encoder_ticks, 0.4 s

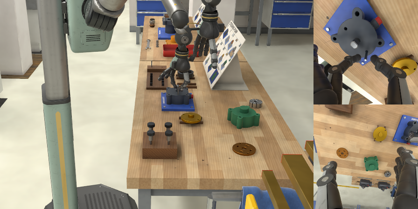R joints -20 134 21 117 -64 34 51, 452 -368 313, 0 0 -100, 0 100 0, 126, tips 0 -75 145, 23 74 147, 0 74 147, -23 74 147. L joints 102 -13 -115 86 -66 16 -51, 427 -111 100, -5 7 -100, 49 -87 -8, 20, tips 0 20 145, 23 -98 133, 0 -18 146, -23 -98 133. Torso joints 805. Base. Camera -140 -1796 806, 24 88 -41, 97 -26 1
1823,3577,2289,3377,1318,2431,2629,126,0,-75,145,23,74,147,0,74,147,-23,74,147,3208,1901,739,3028,1292,2234,1463,20,0,20,145,23,-98,133,0,-18,146,-23,-98,133,805,0,0,2048

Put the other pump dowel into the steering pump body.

1823,3578,2290,3377,1318,2431,2630,126,0,-75,145,23,74,147,0,74,147,-23,74,147,3237,1929,765,3068,1274,2247,1471,20,0,20,145,23,-102,129,0,-17,146,-23,-102,129,805,0,0,2048
